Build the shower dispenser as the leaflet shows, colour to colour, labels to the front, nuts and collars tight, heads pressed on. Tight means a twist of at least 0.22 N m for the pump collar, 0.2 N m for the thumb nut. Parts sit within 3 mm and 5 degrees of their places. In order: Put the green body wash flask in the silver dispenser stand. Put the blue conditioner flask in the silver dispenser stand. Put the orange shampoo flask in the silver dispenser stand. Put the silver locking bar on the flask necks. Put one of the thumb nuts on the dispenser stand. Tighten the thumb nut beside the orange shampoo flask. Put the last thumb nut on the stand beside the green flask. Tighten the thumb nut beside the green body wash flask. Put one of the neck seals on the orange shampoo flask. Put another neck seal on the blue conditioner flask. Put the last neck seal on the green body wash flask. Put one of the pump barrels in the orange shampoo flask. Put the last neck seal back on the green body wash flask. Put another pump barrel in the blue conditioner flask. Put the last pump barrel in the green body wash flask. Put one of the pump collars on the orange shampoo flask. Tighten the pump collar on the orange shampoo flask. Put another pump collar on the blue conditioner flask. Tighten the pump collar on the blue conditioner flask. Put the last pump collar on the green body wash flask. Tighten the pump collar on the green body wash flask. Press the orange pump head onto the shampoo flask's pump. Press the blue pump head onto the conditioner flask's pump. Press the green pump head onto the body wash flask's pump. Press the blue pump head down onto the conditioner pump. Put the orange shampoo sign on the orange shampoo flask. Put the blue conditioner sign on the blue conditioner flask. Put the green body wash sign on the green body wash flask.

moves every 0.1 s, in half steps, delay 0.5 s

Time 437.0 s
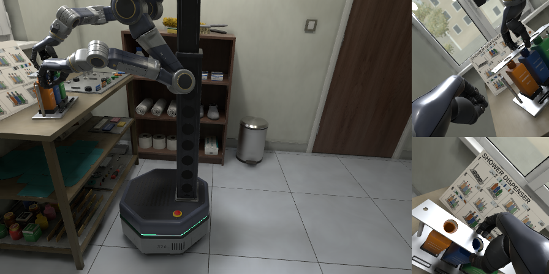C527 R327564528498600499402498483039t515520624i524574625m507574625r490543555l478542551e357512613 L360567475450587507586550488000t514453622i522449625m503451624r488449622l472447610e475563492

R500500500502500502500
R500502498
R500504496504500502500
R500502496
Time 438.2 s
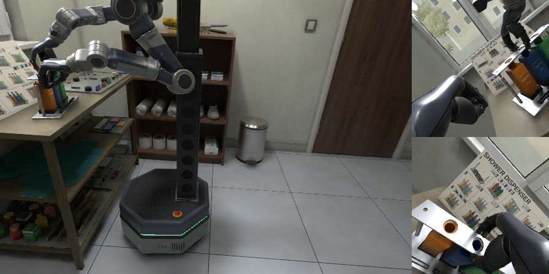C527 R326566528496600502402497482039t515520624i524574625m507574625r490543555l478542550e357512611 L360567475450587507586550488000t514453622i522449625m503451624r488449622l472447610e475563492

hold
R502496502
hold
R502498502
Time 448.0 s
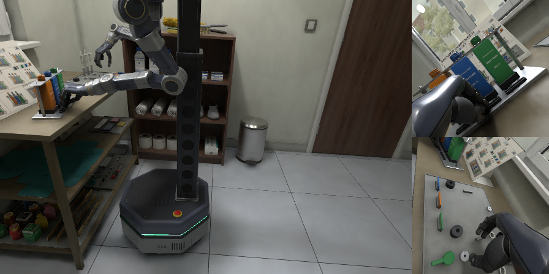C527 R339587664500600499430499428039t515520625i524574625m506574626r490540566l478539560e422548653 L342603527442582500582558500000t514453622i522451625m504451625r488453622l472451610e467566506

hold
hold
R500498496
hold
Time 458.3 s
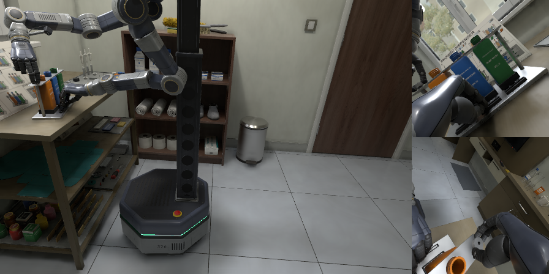C527 R332569497500600500552500415016t515532624i524563625m506564625r490543556l478541551e360525578 L342603527442582501582558500000t513452622i522451625m503449626r488453622l472451610e467566506

R502498500498578500500i498487496
R502496500498548500500
R502498500500518500500t502522492i498488496m500489495
Rt502521492
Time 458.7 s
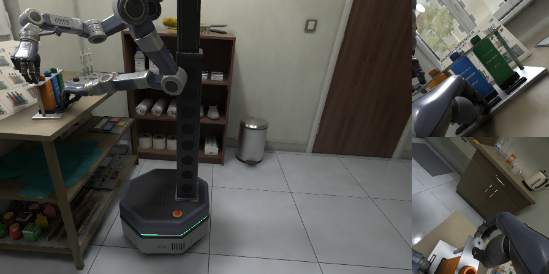C527 R332569497500600500496500400016t516532624i524564625m506563625r490543556l478541551e360531592 L342603527442582501582558500000t513452622i522451625m503449626r488453622l472451610e467566506

Rt502520493i498489497m500490496
R502498500500498500500t501515495i499492498m500492497
R500496500500496500500t500505499i500497499m500497499
R498496498500488500500t500499500i500501500m500501500
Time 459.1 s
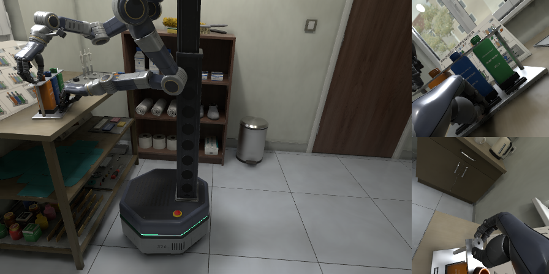C527 R332568497500600500460500409016t516532624i524563625m506563625r490543556l478541551e361533595 L342603527442582501582558500000t513452622i522451625m503449626r488453622l472451610e467566506

R498498498500464500500t500498500i500502500m500502500
R500498500500438500500t500498500i500504500m500504500
R500498500500426500500t499497500i500504500m500505500
R500498500500426500500t499492500i500508500m500507500r500498503l500499504e492476461
R502500500500426500500i500505500m500506500r500499503l500499503
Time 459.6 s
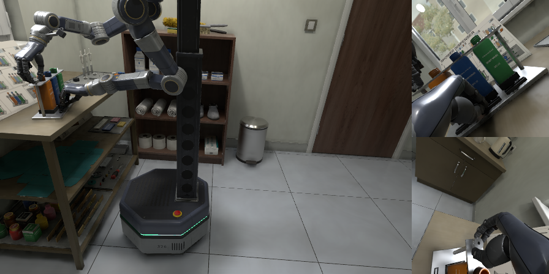C527 R332568496500600500462500408018t516530625i524564625m506563625r490543556l478541551e361533594 L342603527442582501582558500000t513452622i522451625m503449626r488453622l472451610e467566506

R502498500500430500500r500498507l501498506
R502498500498456500500r500500504l501500503
Rr500500504l500500503
Rr500500502l500500502
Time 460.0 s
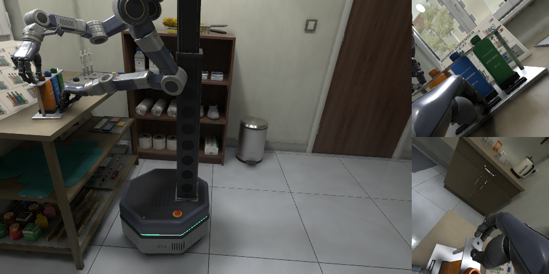C527 R331568496500600500507500400026t516527625i524568625m506568625r490543556l478541551e360529589 L342603527442582500582558500000t513452622i522451625m503449626r488453622l472451610e467566506

Rr500500502
hold
Rr500499501l501500501
Rr500499501
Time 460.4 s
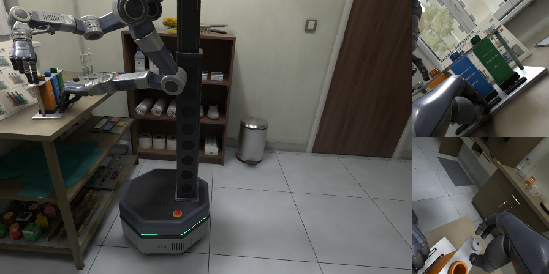C527 R332568496500600499546499411037t515521625i524572625m506573625r490541562l478540556e360526580 L342603527442582501582558500000t513452622i522451625m503449626r488453622l472451610e467566506

R500502502
Rr500500501l500500501
Rr500500501
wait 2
R502498500t500510500i500492500m500491500
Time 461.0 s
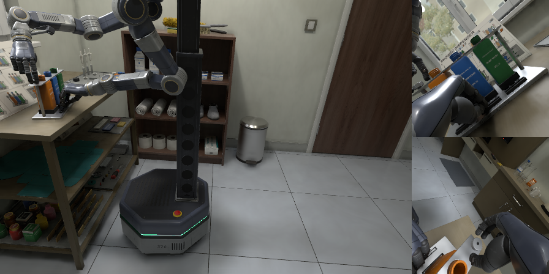C527 R332568496500600500545499411037t515520625i524572625m506573625r490541565l479540559e360526580 L342603527442582501582558500000t513452622i522451625m503449626r488453622l472451610e467566506

R504500500500504500500t500504499i500497500m500498499
R504500500500510500500t501515497i499493499m500494498r500500498l500500498
R502500500502522500500t500505500i500495500m500495500r500499500l500499500
R500498500502550500500t500502501m500497501e501516544
R502500500500578502500t500495501i500502500m500497501r500500501
R502500502498588502500t501504499i499498499
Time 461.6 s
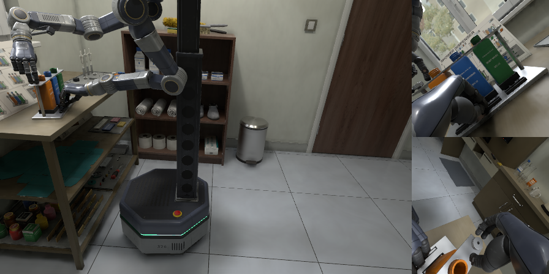C527 R331568496500600500545499411029t515525625i524569625m506569626r490540566l479539560e360526581 L342603527442582501582558500000t513452622i522451625m503449626r488453622l472451610e467566506

R502498500498590500500t502517495i498491498m500493497r500501498l501501498
R502498500500590498500t503529489i498484495m500487494r500500497
R502500498500590498500t504532486i498482494m500486493r500500497l501501497
R500500498500592500500t506531487r500500497l501500497
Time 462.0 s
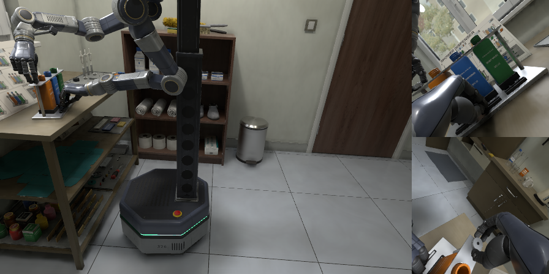C527 R331568496500600501518501402021t515528625i524565626m506565625r490540566l478539559e360530589 L342603527442582501582558500000t513452622i522451625m503449626r488453622l472451610e467566506

R502500498500596500500m499488495r500500497
R500500498500602500500t508529489i496485495m499489496r500500497l500500498
R500498498502604500500t508526490i496487496m499491497r500500497l500500498
R500498498502604500500t508524491i497489496m500493497l500500498
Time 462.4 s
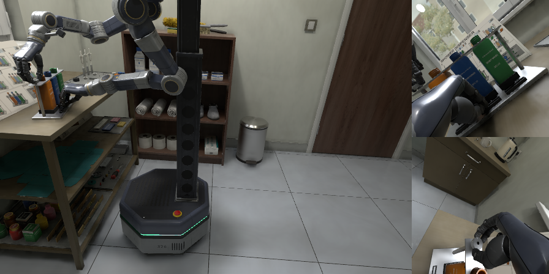C527 R332568497500600500452500412016t513531624i524563625m506561624r490540564l479539558e361532594 L342603527442582500582558500000t513452622i522451625m503449626r488453622l472451610e467566506

R498500498502604502500t507521493i498490497m500495498r500501497l500501498e522478399
R498500498502604502500t507518494i499491497m500497498l500501498
R498498498502602500500t507517495i499493498m500498499
R498500498502590500500t507516495i499494498r500501499l500501499
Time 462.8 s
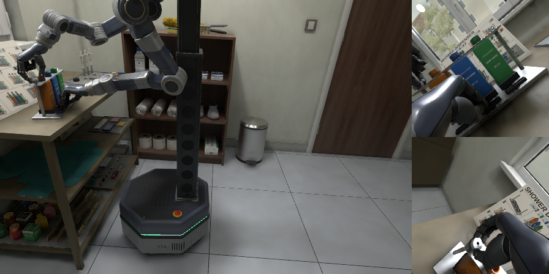C527 R332568497501600499406500467015t512531624i524562625m506560624r490540560l479540555e363533580 L342603527442582500582558500000t513452622i522451625m503449626r488453622l472451610e467566506

R498500498502554500500t508518495l500501499
R498500500t508519494i498492497m500496498
R498500500500504500500t509522493i498490497m500494498r499501499
Rt509524492i498489496m500493497
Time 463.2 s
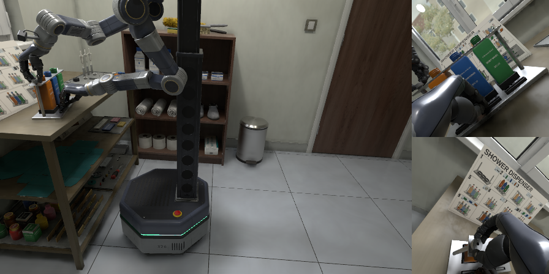C527 R332568497500600499410500543017t513529624i524562625m506560624r490541557l479540552e369528559 L342603527442582500582558500000t513452622i522451625m503449626r488453622l472451610e467566506

Rt509525491i498488496r499501499
Rt506518494i499491497m500495498r500501500
R496500500500496498500t502505499i500497500m500499500r501500500
R496500500500484498500t500499500i500501500m500501500r500499500
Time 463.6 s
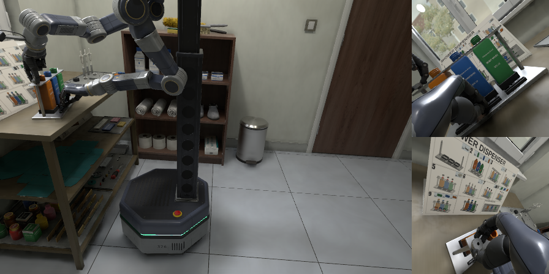C527 R332568496500600500428500570017t513530624i523562625m506561624r490542557l478541551e372526552 L342603527442582501582558500000t513452622i522451625m503449626r488453622l472451610e467566506

R496500498500448500500t500498500i500503500m500503500e473514549
R498500498500416500500t501498500i500504500m500504500
R502502502502400498500t501497500i500505500m500504500r500500501l500500501
R504502504502396498500t502494500i500507500m500508501r500499504e469522602
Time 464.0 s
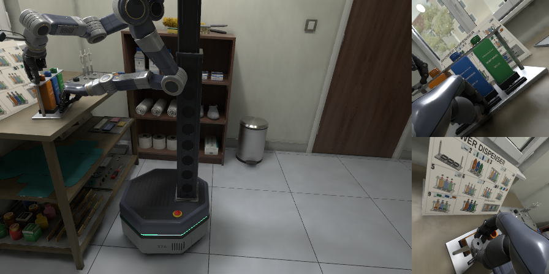C527 R332568496499600500428499570017t513530624i524562625m506561624r490543556l478542551e372526552 L342603527442582501582558500000t513452622i522451625m503449626r488453622l472451610e467566506

R504500504502394498500t502494500i500506500l501498505
R502500504502394498500t502496500m500505500r500499507l500499503
R502500502500394498500t501499500l501497504e489508586
R502500502500394498500t500501500m500501500r500500504l501498503
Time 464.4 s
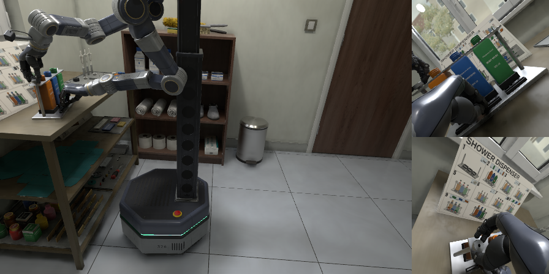C527 R331568496499600499405499531024t513525624i524566625m506564624r490542556l478542551e366531567 L342603527442582501582558500000t513452622i522451625m503449626r488453622l472451610e467566506

R500498502500402500500r500500502e492486553
R500498502498408500500r500500502l500500502
R500500502500410498500
R500500500500412498500
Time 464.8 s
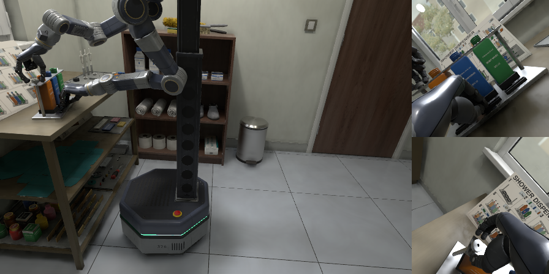C527 R331569496500600500411500454037t515520624i524572625m506572625r490540562l478540555e362533587 L342603527442582501582558500000t513452622i522451625m503449626r488453622l472451610e467566506

R500498500498412498500l500501501
R502498500498408498500
R502498500500412500500
R502498498498444500500
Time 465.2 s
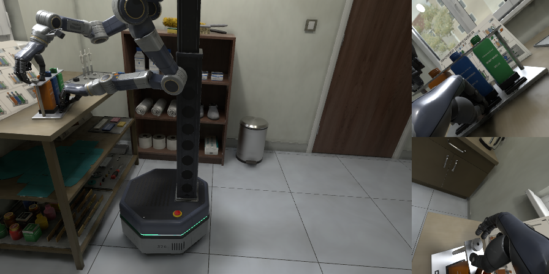C527 R332569496500600501464500407036t515521624i524572625m506572625r490540566l479538558e360531594 L342603527442582500582558500000t513452622i522451625m503449626r488453622l472451610e467566506

hold
hold
hold
hold
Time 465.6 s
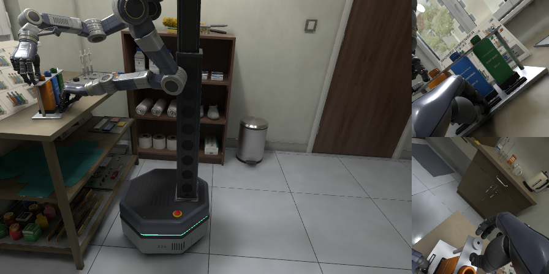C527 R331569496500600500531500405036t515521624i524572625m506572625r490540566l478539559e360526582 L342603527442582500582558500000t513452622i522451625m503449626r488453622l472451610e467566506

R502498502t500504500i500496500m500496500
R502498502500504500500t500512500i500488500m500488500e497496508
R502500502500512500500t500508498i500496499m500497499r500500499
R502500502500522500500t500502500i500498500m500498500r500500499
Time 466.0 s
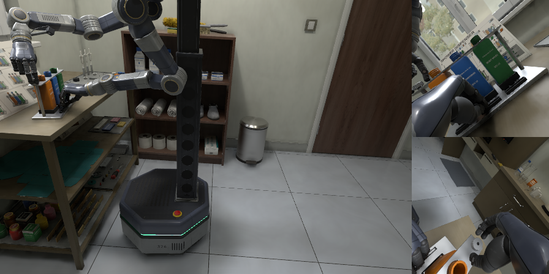C527 R332569496500600500546499411036t515521624i524572625m506572625r490540566l478539559e360525580 L342603527442582500582558500000t513452622i522451625m503449626r488453622l472451610e467566506

R502500502502550500500t500501500i500498500m500499500
R502500502502578500500t501514497i499491499m500491498r500500499l501500499
R502498500500588500500t503527491i498485496m500486495r500500497l501500497
R502498500498586500500t504531487i497483494m499485493
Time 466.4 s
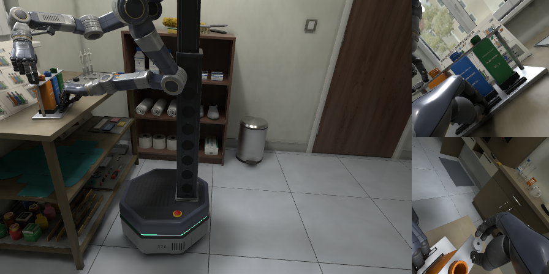C527 R332568496500600500542500409021t515528624i524565626m506565625r490540566l478539559e359525582 L342603527442582501582558500000t513452622i522451625m503449626r488453622l472451610e467566506

R500498500498586502500r500500497
R500498498500588500500i497483494m499485494r500500497l501501498
R500498498500592500500t504528488m500486494l501501498
R500498498500596500500t504527489i498484494m501488495r500500497l500501498
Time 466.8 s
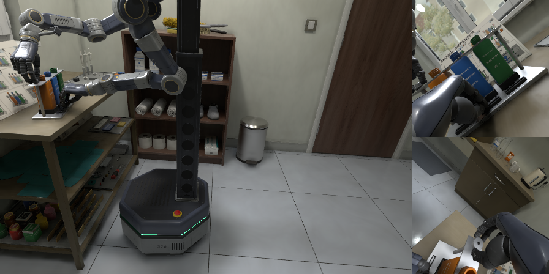C527 R332569496500600501493501400017t514531624i524563626m506563625r490540564l479539558e360530592 L342603527442582500582558500000t513452622i522451625m503449626r488453622l472451610e467566506

R498498500500602500500t503525490i498486495m501489495r500501497l500500498
R498498500502604500500t503522492i498488496m501491496l500500498e507490417
R498498500502604500500t503520493i498490497m500492497r500501498l500501498
R498498500502604502500t503519494i498491497r500501498
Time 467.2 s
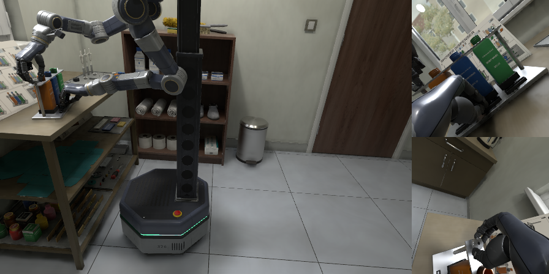C527 R332569496500600500440500420016t515531624i523563625m505562624r490540561l479540555e361532594 L342603527442582500582558500000t513452622i522451625m503449626r488453622l472451610e467566506

R500498502502604502500t503518494m499493497l500501499e529476396
R500498502502602500500t503518495i499493498m499494498r500501499l500501499
R500498502502594500500t504517495r499501499
R500498502502558500500t504519494
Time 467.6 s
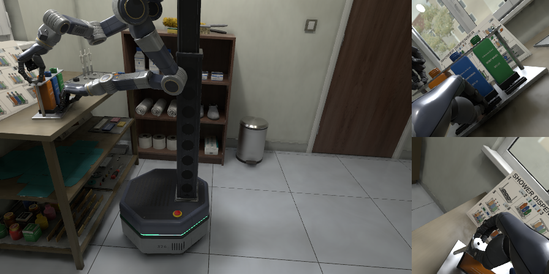C527 R332569496501600499400500494016t514530624i524562625m507561625r490541558l479540553e363531576 L342603527442582500582558500000t513452622i522451625m503449626r488453622l472451610e467566506

R500498504502522500500t505520494m500493497r500501499
R500498504t505519494
Lr500501499
R500500504500500498500t504514496i499494498m500495498
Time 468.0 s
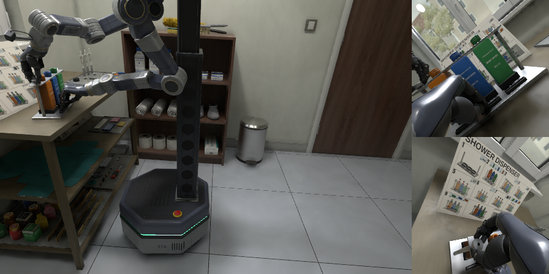C527 R332569496499600500422500563017t513529624i524561625m506562625r490542556l478542551e370526555 L342603527442582501582558500000t513452622i522451625m503449626r488453622l472451610e467566506

R500500502500496498500t501505499i499498499m500498499
R500498502500486498500t500499500i500501500m500501500
R498498502502454498500t500498500i500502500m500502500
R500500502502418498500t500497500i500503500m500504500e462522580
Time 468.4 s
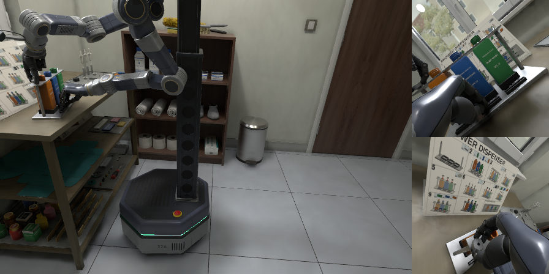C527 R332569496499600500429499570017t514530624i524561625m506562625r490543556l478542551e372525552 L342603527442582501582558500000t513452622i522451625m503449626r488453622l472451610e467566506

R502500504500402500500t500497500i500505500m500504500
R504500504500396500500t500493499i500509500m500509500r500498504l501498502
R504502502502394498500t501493500i500508500l500499503e476516601
R502502502502396498500t501497500m501505500r500498507l501498506
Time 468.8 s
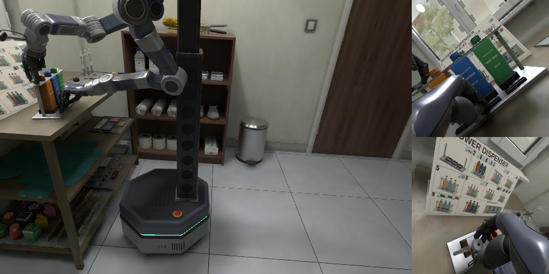C527 R331568496500600500418500557021t513527624i524562625m505563625r490543556l478542551e370527557 L342603527442582501582558500000t513452622i522451625m503449626r488454621l472451610e467566506

R502500502500396498500l500499504e489506588
R504500502500396498500r500500504
R502500500498402498500r500500502l500500502e492488555
R500500500498408498500r500500502
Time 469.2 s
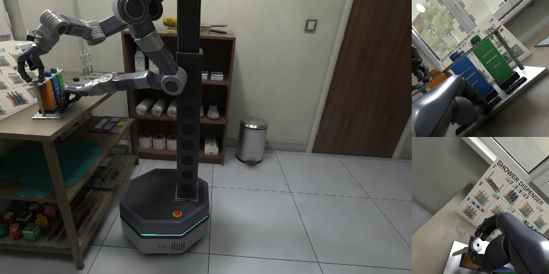C527 R331569496500600500401500484035t514521624i524571625m505571625r490541559l479541553e362531578 L342603527442582501582558500000t513452622i522451625m503449626r488454621l472451610e467566506

R498498500498412500500r500500502l500500502
R500498500498412498500
R500498500500412498500
R502498500500410500500
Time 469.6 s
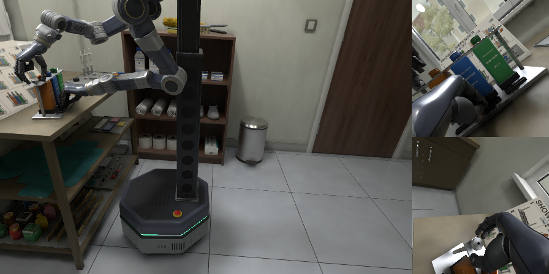C527 R332569496500600501441501419037t514520624i524573625m506573625r490540564l478540557e360531593 L342603527442582500582558500000t513452622i522451625m503449626r488454621l472451610e467565506

R502498500500410500500
R502498500498440500500
R502498498498478500500
hold
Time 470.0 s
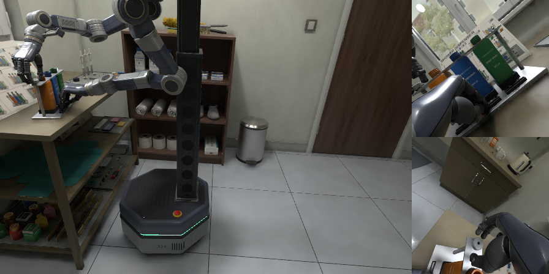C527 R332569496500600501504501400037t514520624i524573625m506573625r490540566l478540559e360529591 L342603527442582500582558500000t513452622i522451625m503449626r488454621l472451610e467565506

hold
R500500502500502500500t501503500i500497500m500497500
R500500502500506500500t501512500i500488500m500489500
R500500502500510500500m500488500e497500514
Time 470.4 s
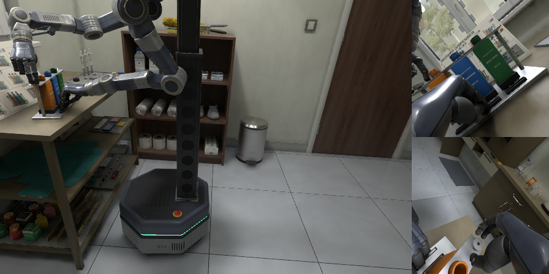C527 R332569496500600500546500411037t514520624i524573625m506573625r490540566l478540559e360525581 L342603527442582501582558500000t513452622i522451625m503449626r488454621l472451610e467565506

R502500502500520500500t500508498i499496499m500496499r500500499
R502498502502550500500t501519494i498492497m499492496r500500497l501500498
R500500502500578500500t503530488i497486495m499487494
R502498502498588502500t504530488i498484495m499485494r500500497l501501497
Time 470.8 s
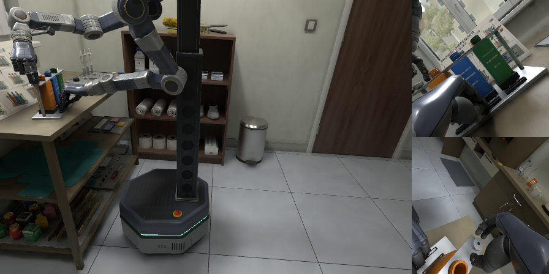C527 R332569496500600500544500410030t515524624i524569625m506569625r490540566l478540559e360525581 L342603527442582501582558500000t513452622i522451625m503449626r488454621l472451610e467565506

R502498500500588500500t504530487i498484494r500500497
R500498498500586500500i497483494m500485493l500500498
R500498498500586500500t504528488i497484495m500486494r500500497l500500498
R500498500500588500500t504527489i497486495m500487494l500500498
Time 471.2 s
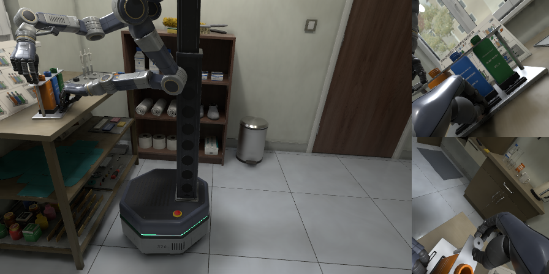C527 R332569497500600501510501401017t514532624i524564625m506563624r490540563l479540558e360529590 L342603527442582501582558500000t513452622i522451625m503449626r488454621l472451610e467566506

R500498500500594500500t504526490m499488495r500500497l500501498
R498500498500600500500t504523491i498488496m499489496l500501498
R498500498500604500500t503522492i498489496m499490496r499501498l500501498e508492419
R498500500502604502500t504521493i498490497m500492497l500501498
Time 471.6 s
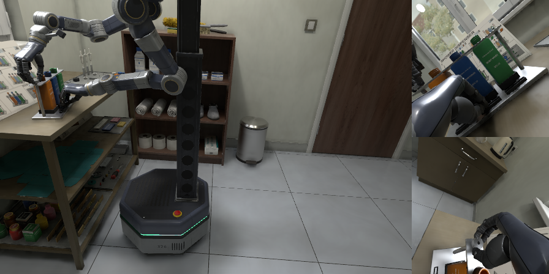C527 R332569497500600500447500415016t514532624i524563625m507563625r491540560l479540555e360530595 L342603527442582500582558500000t513452622i522451625m503449626r488454621l472451610e467566506

R498498500502604502500i498491497
R496498502502604500500t504521493m500493497r500501499e530480398
R496498502502604500500t504520493i499492497
R498498502502598500500i499493498r500502499
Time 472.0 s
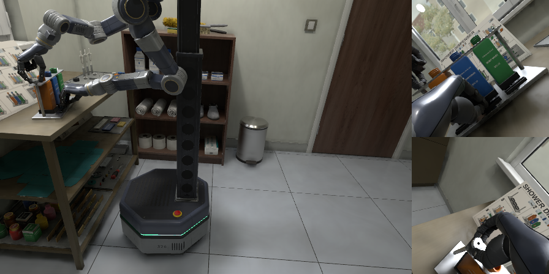C527 R332569496501600499404500473016t514531624i524563625m506562625r490541558l478541552e361530582 L342603527442582500582558500000t513452622i522451625m503449626r488454621l472451610e467566506

R500498504502562500500
Rt505523492i498492498
R498498504500504500500 Li498506498
hold
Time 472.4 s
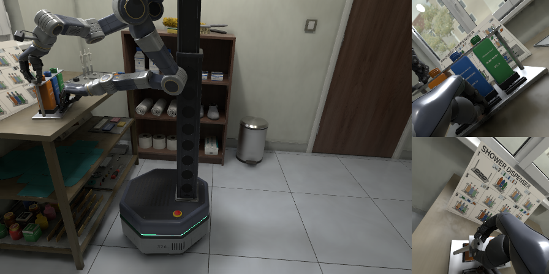C527 R332569496500600500412500548017t514530624i524562625m506562624r490542556l478542551e368527560 L342603527442582501582558500000t513452622i522451625m503449626r488454621l472451610e467566506

R498500504500500500500t503518494i499493497m499494497
R498500504500496500500t501506498i500498499m500498499
R498500504502486500500t500499500i500501500m500501500
R498498502502454500500t500498500i500503500m501502500e475510547
